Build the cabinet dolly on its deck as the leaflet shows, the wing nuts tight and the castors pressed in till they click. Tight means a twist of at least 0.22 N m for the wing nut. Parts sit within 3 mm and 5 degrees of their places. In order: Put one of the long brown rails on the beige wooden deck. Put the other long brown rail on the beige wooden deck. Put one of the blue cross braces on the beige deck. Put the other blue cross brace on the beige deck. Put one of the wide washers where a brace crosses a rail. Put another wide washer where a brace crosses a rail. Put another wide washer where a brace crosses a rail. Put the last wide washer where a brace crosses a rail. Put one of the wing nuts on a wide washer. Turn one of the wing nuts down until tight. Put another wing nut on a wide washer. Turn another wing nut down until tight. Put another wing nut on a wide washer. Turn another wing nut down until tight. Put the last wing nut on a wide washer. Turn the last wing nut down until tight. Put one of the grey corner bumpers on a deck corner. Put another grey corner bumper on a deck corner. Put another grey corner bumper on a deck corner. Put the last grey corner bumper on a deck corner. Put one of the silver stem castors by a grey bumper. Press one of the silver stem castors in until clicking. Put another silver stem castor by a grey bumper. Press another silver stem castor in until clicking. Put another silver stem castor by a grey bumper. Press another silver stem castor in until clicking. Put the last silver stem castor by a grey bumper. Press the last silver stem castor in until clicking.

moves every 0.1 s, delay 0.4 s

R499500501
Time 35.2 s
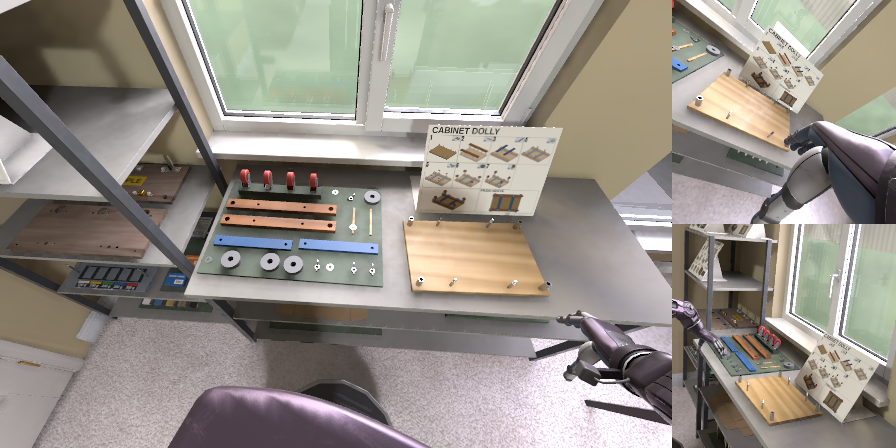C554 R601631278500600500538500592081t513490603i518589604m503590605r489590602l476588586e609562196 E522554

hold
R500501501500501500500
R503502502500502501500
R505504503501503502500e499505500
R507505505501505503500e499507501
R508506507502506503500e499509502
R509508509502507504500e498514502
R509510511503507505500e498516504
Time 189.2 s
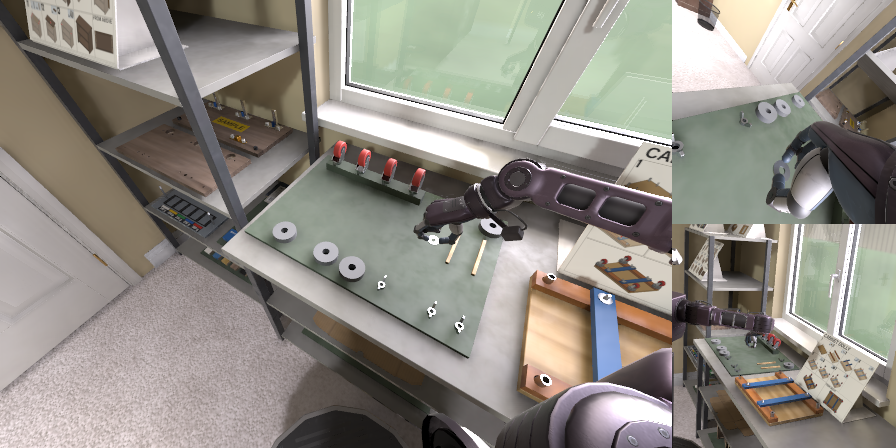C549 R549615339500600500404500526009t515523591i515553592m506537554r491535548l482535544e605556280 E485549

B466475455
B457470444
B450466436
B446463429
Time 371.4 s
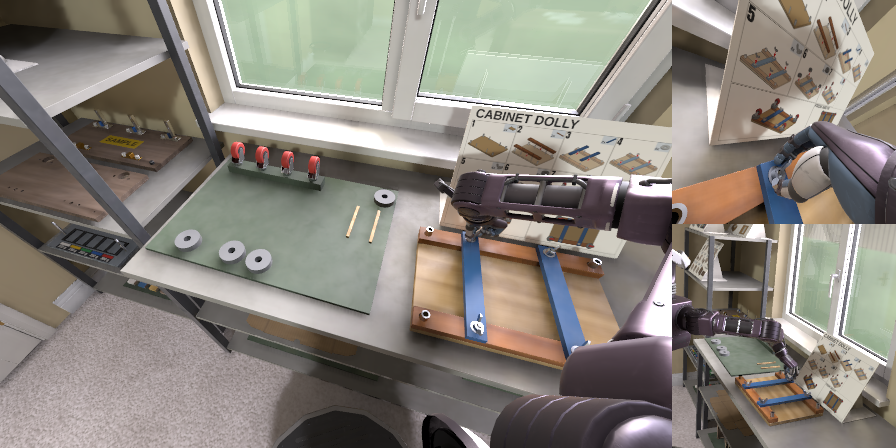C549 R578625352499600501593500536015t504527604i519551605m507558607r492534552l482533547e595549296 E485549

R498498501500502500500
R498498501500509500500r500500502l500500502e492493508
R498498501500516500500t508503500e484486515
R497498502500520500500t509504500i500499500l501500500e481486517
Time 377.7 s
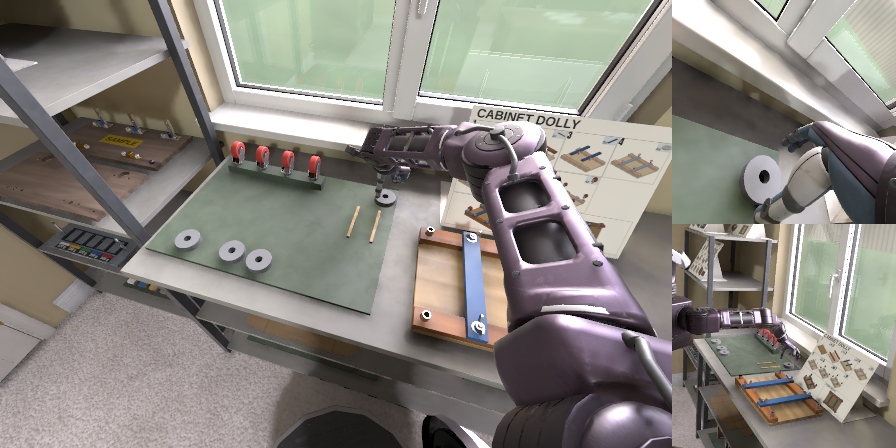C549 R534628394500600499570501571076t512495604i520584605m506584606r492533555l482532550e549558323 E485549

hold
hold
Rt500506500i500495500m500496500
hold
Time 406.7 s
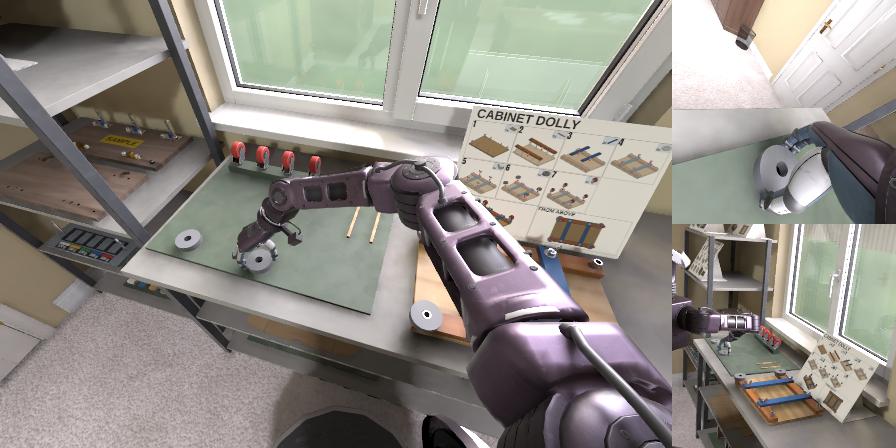C549 R453635340500600500403500474052t513507605i520572605m505571605r492533550l482533545e531567323 E485549

hold
Rr500501499l500501499
R499499500
R500492499
R501480498
R511470498
R527469496t501525496r500501499l500501500e531475503
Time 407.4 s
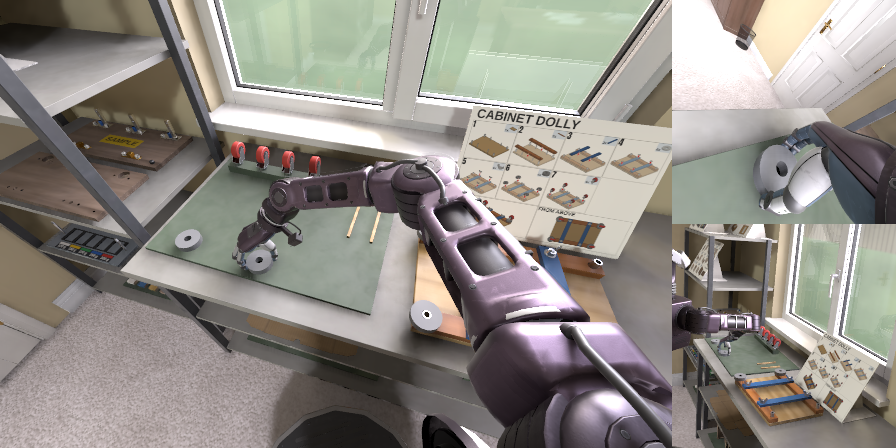C549 R453635340500600500403500474052t513507605i520572605m505571605r492534548l482534543e531567323 E485549

R543471495e545475500
R554473494e555477495
R556475494e555482490
R551479494e549485487
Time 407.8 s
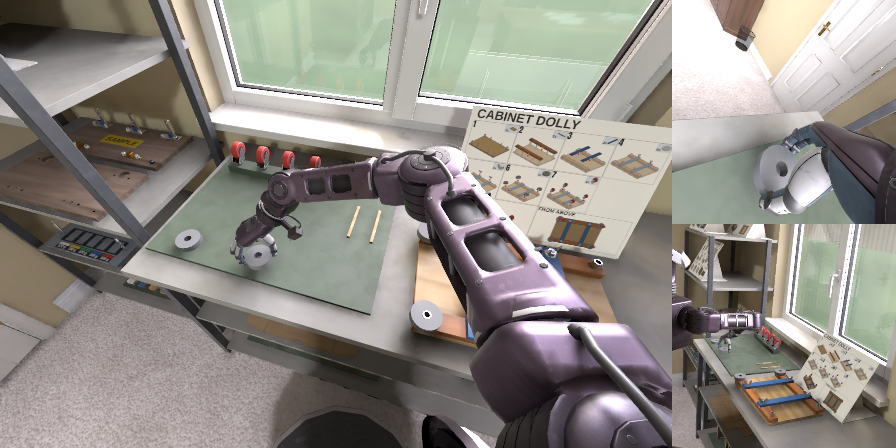C549 R457627340500600501403500474052t513507605i520572605m505571605r492534548l482534543e538559324 E485549

R541483494499501500500
R528488495
R517492498
R507497499
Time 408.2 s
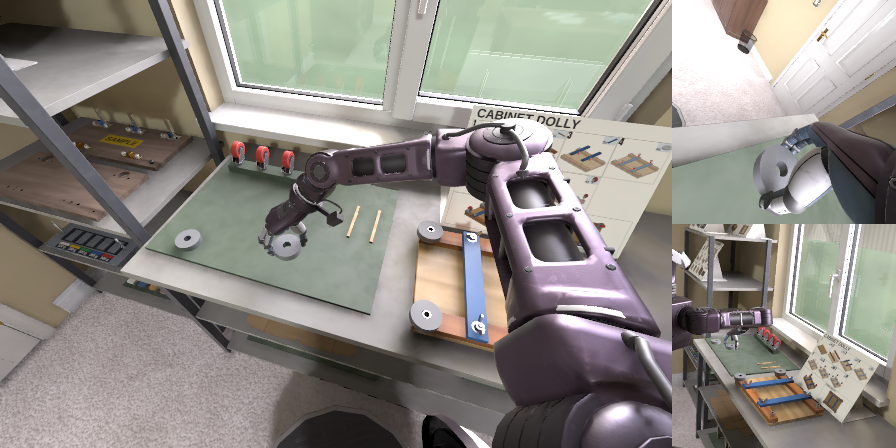C549 R478617338499600501403500474052t513507605i520572605m505571605r492535547l482535543e559551321 E485549

hold
hold
hold
B499497494
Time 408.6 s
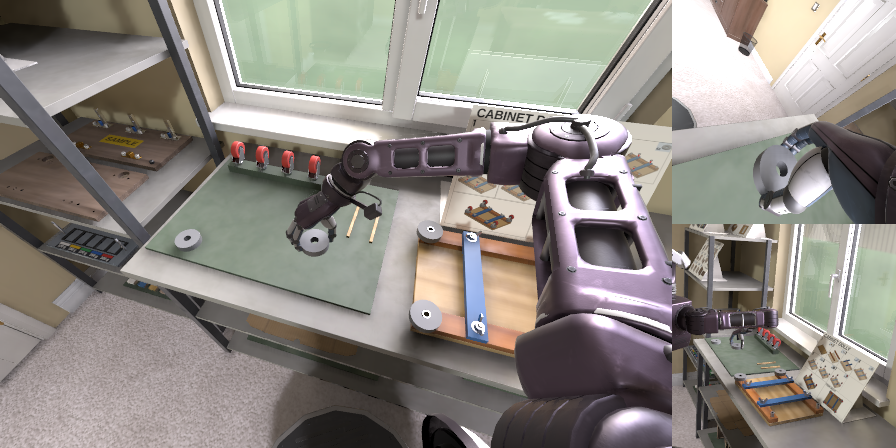C549 R488611337499600500403499475052t513507605i520572605m505571605r492535547l482535543e568549317 E485549

B497491484
B495484472
B493477460
B490471449
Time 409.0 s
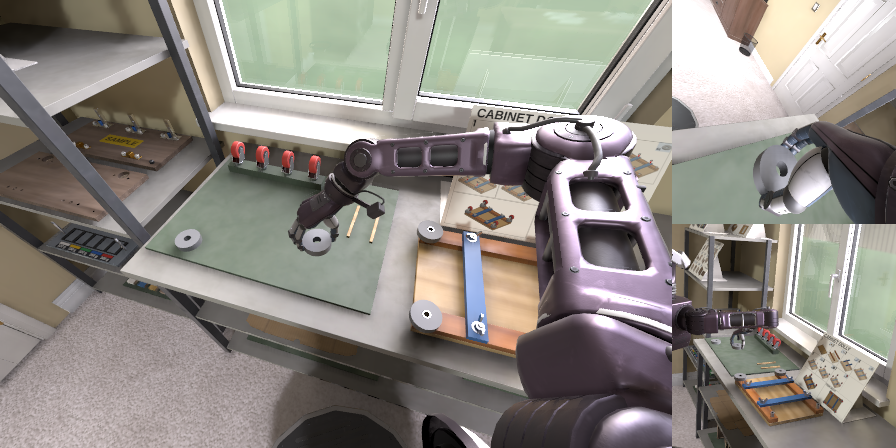C549 R489612336500600500403499475052t513507605i520572605m505571605r492535547l482535543e568549317 E485549

B488466440
B486463432
B485459426
B484457422
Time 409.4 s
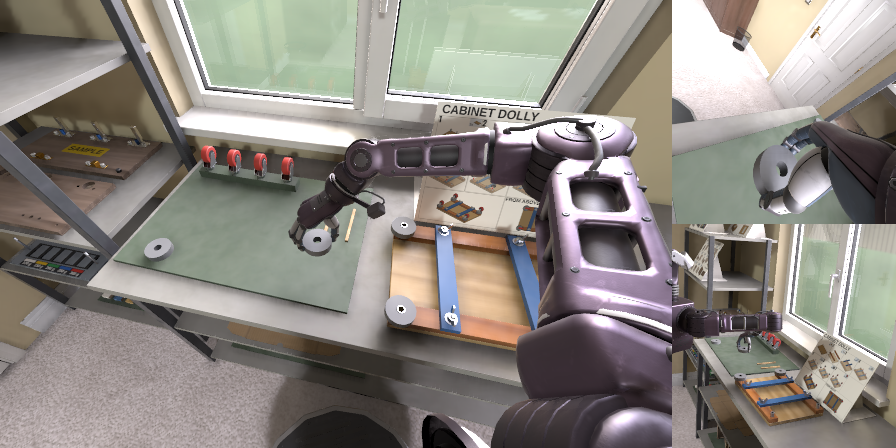C549 R489612336500600500403500475052t513507605i520572605m505571605r492535547l482535543e568549317 E485549

B483456420
B483455418
B483455419
B484458423
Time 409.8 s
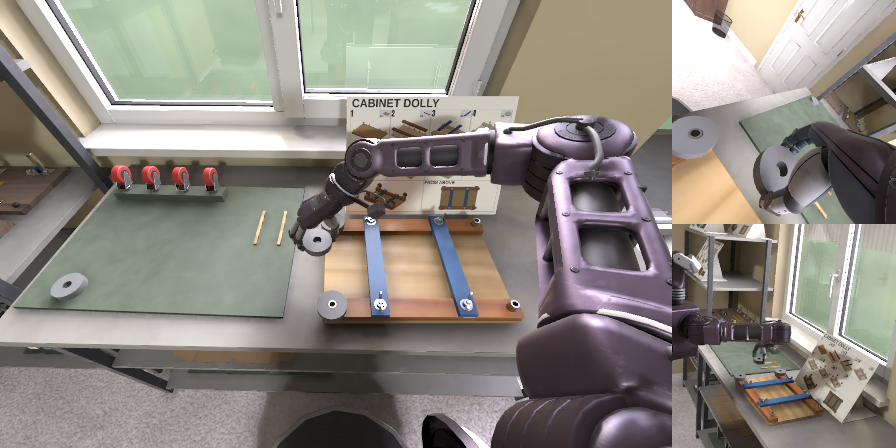C549 R489611336499600500403499475052t513507605i520572605m505571605r492535547l482535543e568549317 E485549

B485460427
B486463433
B488468442
B491473452
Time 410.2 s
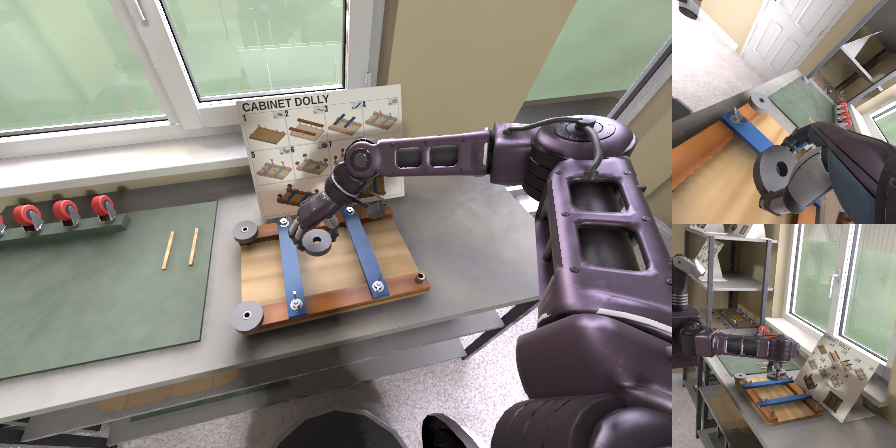C549 R488612336499600500403499475052t513507605i520572605m505571605r492535547l482535543e567549317 E485549

B493479462
B495485473
B497492485
hold
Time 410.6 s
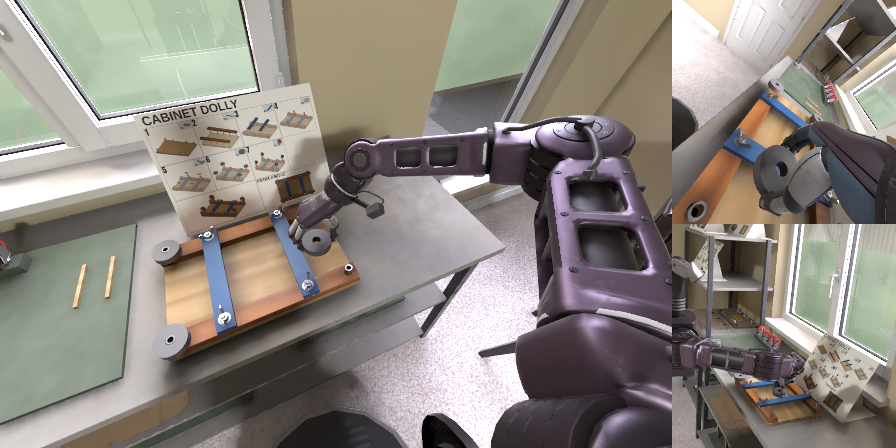C549 R488611337499600500403499475052t513507605i520572605m505571605r492535547l482535543e567549318 E485549

hold
hold
hold
hold
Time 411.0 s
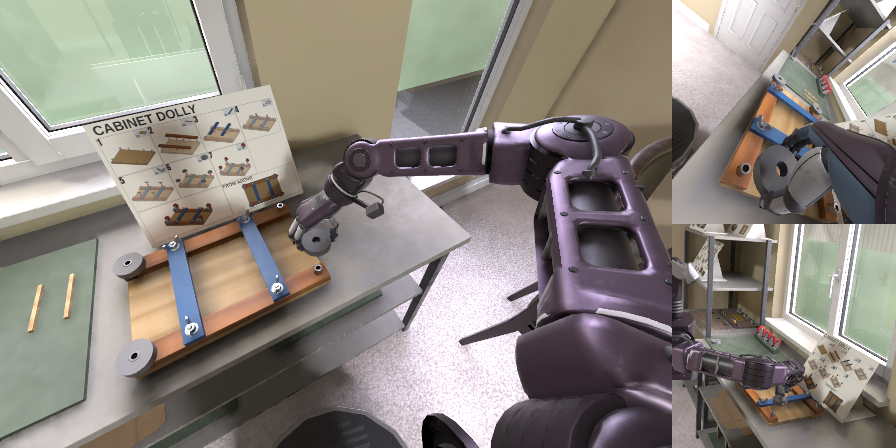C549 R488611337499600500403499475052t513507605i520572605m505571605r492535547l482535543e567549318 E485549

hold
hold
hold
hold
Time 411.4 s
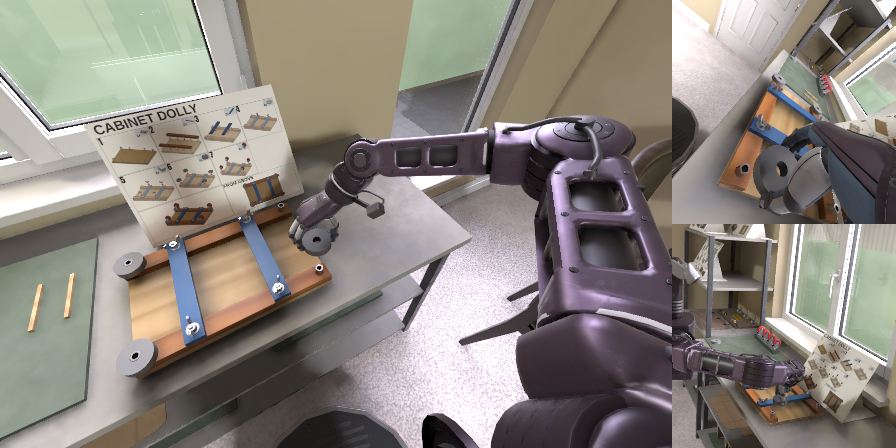C549 R489611337499600500403499475052t513507605i520572605m505571605r492535547l482535543e568549317 E485549

hold
R500506491
R501513484
R501518482
R501520486500501499500
R500519491
R499515496
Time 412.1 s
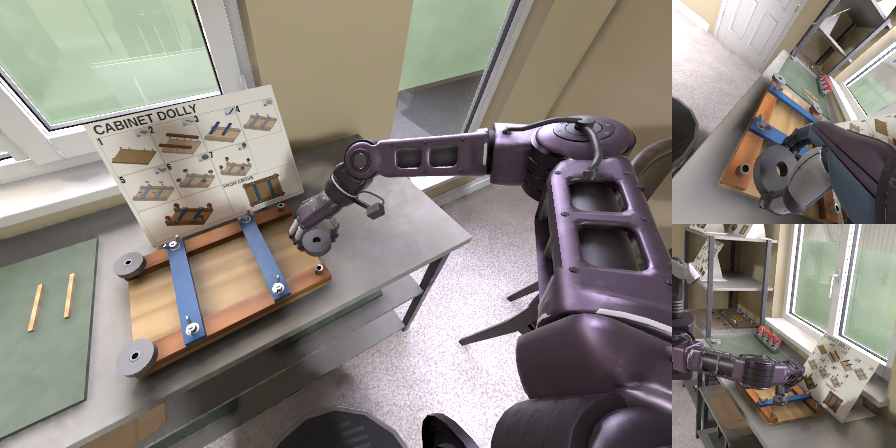C549 R489613334499600500403499475052t513507605i520572605m505571605r492535547l482535543e569550317 E485549

R500509498
hold
hold
hold
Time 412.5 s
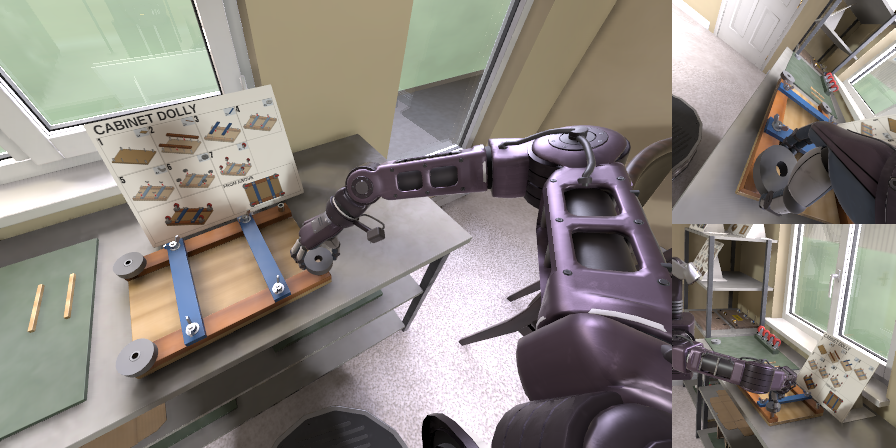C549 R489621330500600500403500476052t513507605i520572605m505571605r492535547l482535543e568553317 E485549

R499501500
R499503500
R499504499
R499504499
R499505499
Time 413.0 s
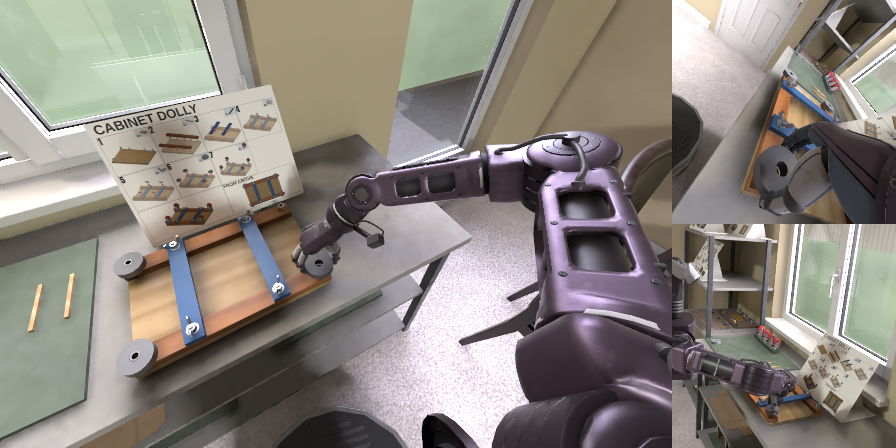C549 R489623330500600500403500476052t513507605i520572605m505571605r492535547l482535543e568554317 E485549

R499505499
R500505499
R500505499e500501500
R500505499e500500500
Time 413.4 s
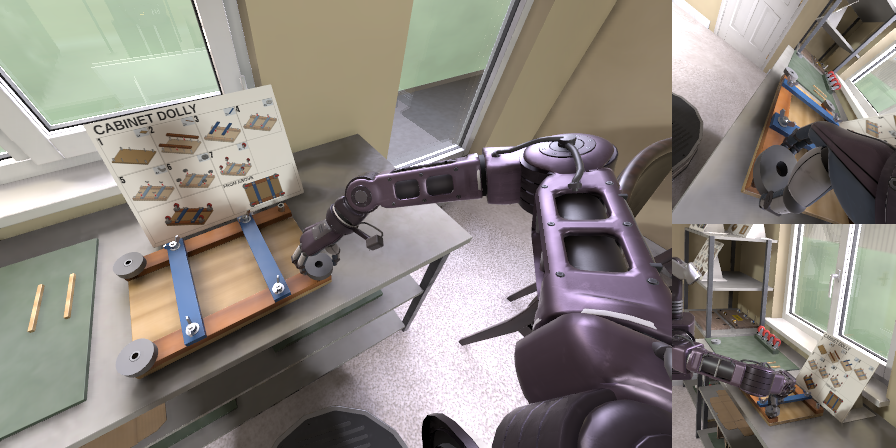C549 R489625330500600500403500476052t513507605i520572605m505571605r492535547l482535543e568555317 E485549

R499504499e500501500
R499504499e500502500
Re500501500
R499499499
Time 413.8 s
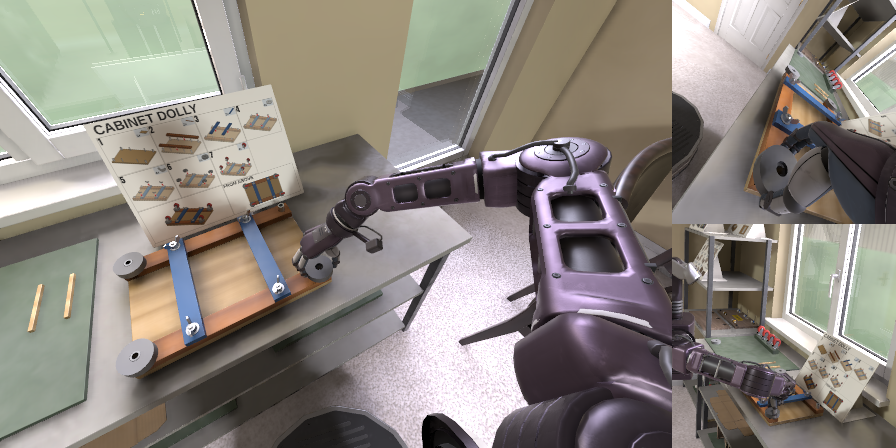C549 R489627330500600500403500476052t513507605i520572605m505571605r492535547l482535543e567556317 E485549

hold
hold
R500500499
hold
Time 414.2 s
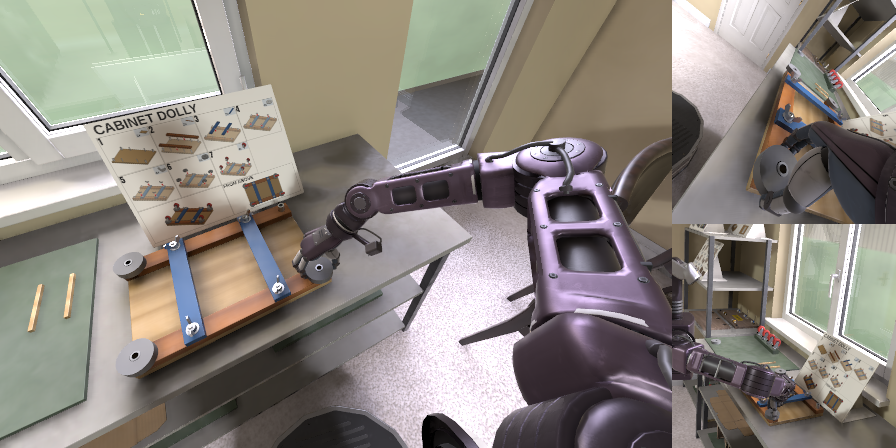C549 R489628330500600500403500476052t513507605i520571605m505571605r492535547l482535543e567556318 E485549

hold
Rt500523497i499489500m500488499r500501500
Rt500510500i500495500m500495500
Rt500499500i500501500m500501500r500499500
Rt500497500i500502500m500502500r500499500
Rt500496500i500505500m500504500
Rt500493500i500508500m500508500r500500502l500500501
Ri500506500m500509500r500499505l500499503
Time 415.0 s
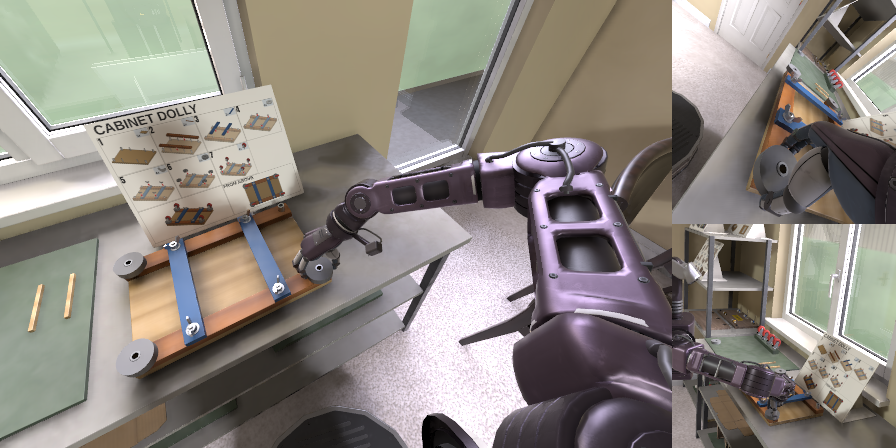C549 R489628330500600500403500476055t512505605i521573605m505573605r492535547l482535543e567556318 E485549

Rt500497500m500508500r500499504
Ri499500500m500505500l501498504
Rr500500502l500500503
Rt500501500
Rl500500501
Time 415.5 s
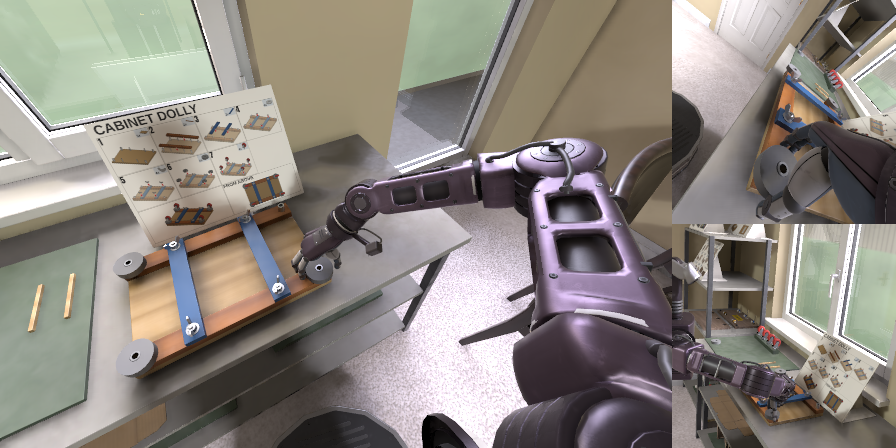C549 R489628330500600500403500476069t512498605i521580606m505580605r492534550l481534545e567556318 E485549

Rm500500499r500500503l501499502
R499499500m500499500
R499491501m500498500
R499480502t500496500i500503500m500501501
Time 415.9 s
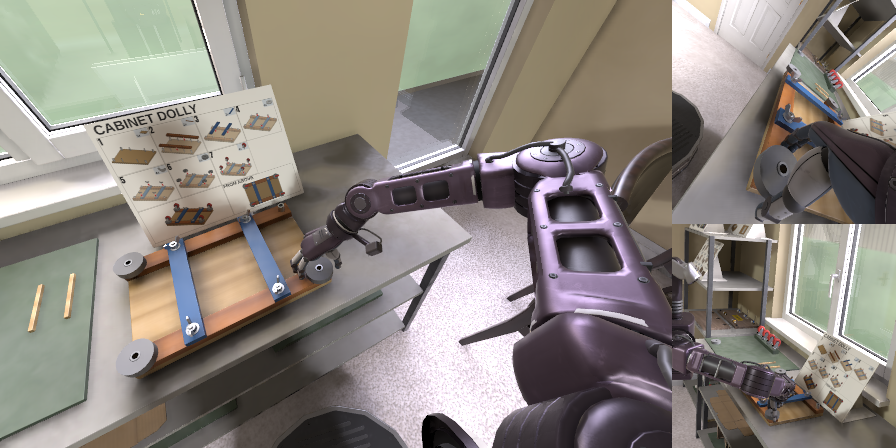C549 R489628330500600500403500476070t512499605i520580606m505583605r492534553l481534548e567556318 E485549

R498476512501504500500i500504500m500502500
R495480526501509500500
R493488537500512500500
R493493542500514500500e487499505
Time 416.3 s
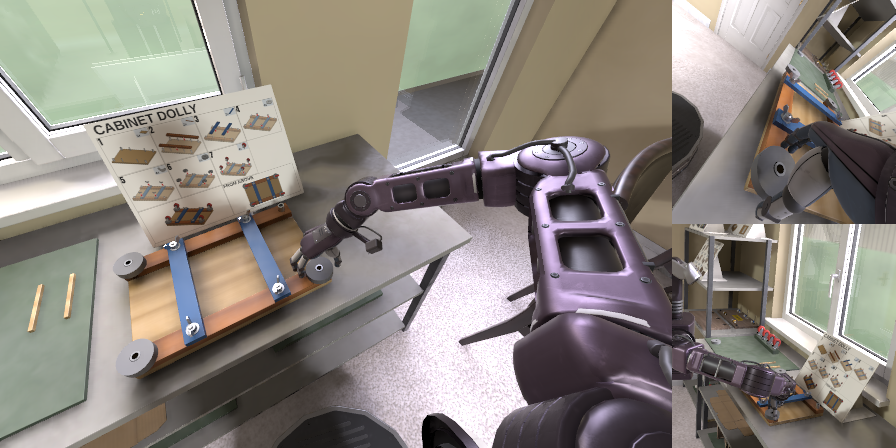C549 R489625331500600500403500476070t512498605i520580606m505582605r492534555l482533550e568555317 E485549

R494496536500512500500e487499505
R495497527501509501500e490500504
R497498515501505501500
hold
